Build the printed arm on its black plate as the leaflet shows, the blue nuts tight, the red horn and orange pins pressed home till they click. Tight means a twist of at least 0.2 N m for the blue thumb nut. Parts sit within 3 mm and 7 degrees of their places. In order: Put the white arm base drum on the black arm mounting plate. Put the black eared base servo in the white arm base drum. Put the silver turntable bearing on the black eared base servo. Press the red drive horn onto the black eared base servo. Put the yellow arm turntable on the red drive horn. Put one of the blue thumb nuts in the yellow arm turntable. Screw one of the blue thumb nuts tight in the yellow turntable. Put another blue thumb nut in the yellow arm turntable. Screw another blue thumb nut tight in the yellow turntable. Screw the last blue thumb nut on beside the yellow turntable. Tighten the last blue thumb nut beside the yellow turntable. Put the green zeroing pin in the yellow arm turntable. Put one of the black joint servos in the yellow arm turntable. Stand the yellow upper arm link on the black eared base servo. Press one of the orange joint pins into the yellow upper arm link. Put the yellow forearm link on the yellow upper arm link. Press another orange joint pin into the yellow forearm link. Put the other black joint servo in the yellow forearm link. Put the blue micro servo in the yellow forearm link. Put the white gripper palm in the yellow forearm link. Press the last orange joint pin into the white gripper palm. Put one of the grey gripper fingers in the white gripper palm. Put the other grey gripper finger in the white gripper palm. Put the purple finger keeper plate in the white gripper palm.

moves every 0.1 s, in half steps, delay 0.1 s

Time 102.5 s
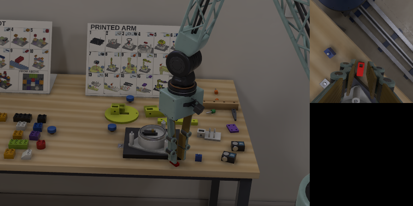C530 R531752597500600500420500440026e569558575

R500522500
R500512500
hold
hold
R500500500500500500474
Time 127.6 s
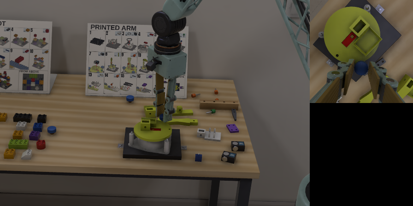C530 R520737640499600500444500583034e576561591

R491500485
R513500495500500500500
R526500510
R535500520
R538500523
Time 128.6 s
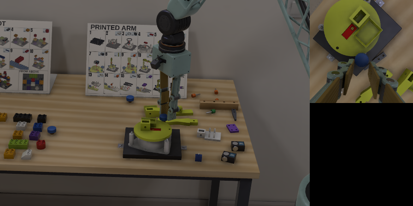C530 R523737643500600499445501583035e578561593

R462500477
R472500479
R488500484
R511500496
R526498510
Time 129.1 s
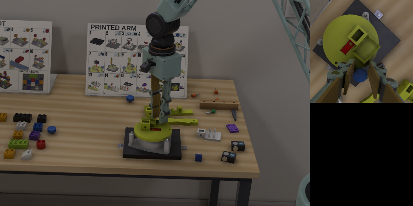C530 R516737637501600500445500583034e573561589

R535500520
R539500522
R529500519
R511500516
R489500506
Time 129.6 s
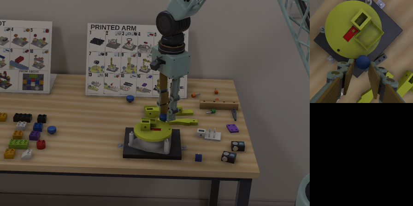C530 R524737642499600500445500583034e578560592

R474500490
R465500480
R462502477
R471500481
R489500484
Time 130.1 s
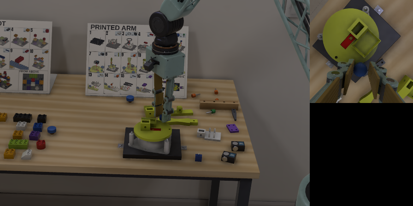C530 R518737639501600500445501583035e574562591

R511500494
R526500510
R535500520
R539500522
R529500519
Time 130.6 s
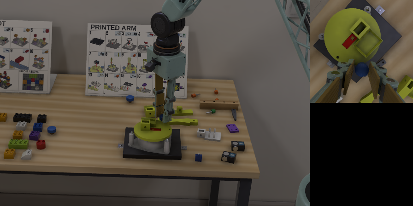C530 R521737640500600500445500583035e576561591

R512502516
R489502506
R474500490
R465500480
R462500477
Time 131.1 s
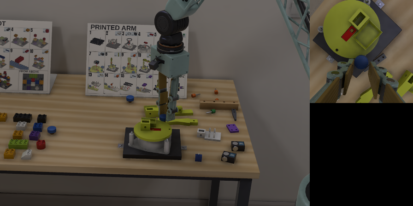C530 R522737642500600499445501583034e576561592

R472500479
R489500484
R511500494
R526500510
R535500520
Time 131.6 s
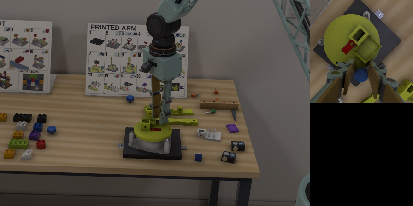C530 R517738638500600500445500583035e574561589

R538500523
R529500519
R511500516
R489500506
R474500490
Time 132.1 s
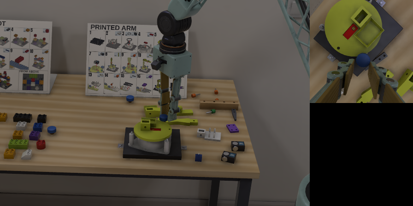C530 R524737643499600500445500583034e578560593

R465500480
R462500477
R472500479
R489500484
R511500496
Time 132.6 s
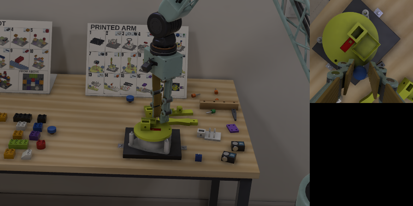C530 R517737638500600500445500583034e573562590

R526500510
R535500520
R539500522
R529500519
R511500516
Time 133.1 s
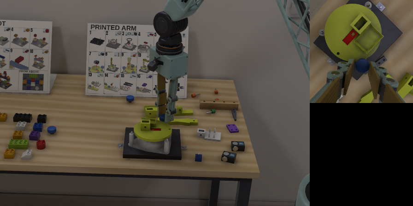C530 R522738641499600500445500583035e577560591

R489502504
R478502486
R478500481
R488500488
hold
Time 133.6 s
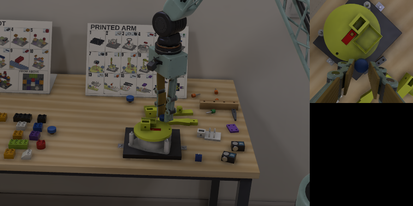C530 R521738640500600500445500583034e576561591

hold
hold
R484500493
R469500486
R479502484
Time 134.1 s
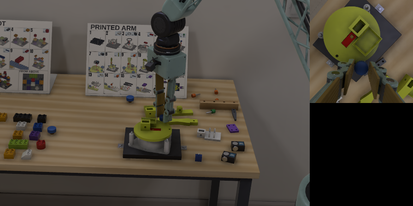C530 R519738640500600500445500583034e575561591

R501500487
R521500503
R532498517
R539500522
R535500520
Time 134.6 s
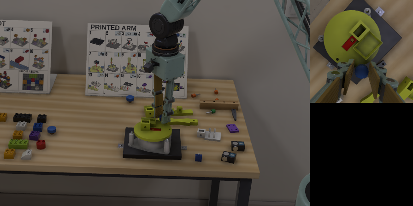C530 R520738639500600500445500583035e575561590

R520502520
R501500513
R481500498
R471500482
R462500477
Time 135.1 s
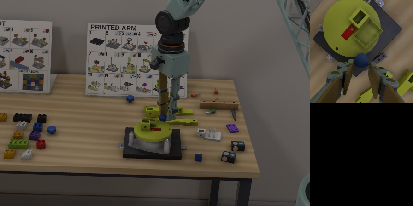C530 R523738642500600499445501583034e577561593

R466500478
R481500483
R499500487
R519500502
R531500518
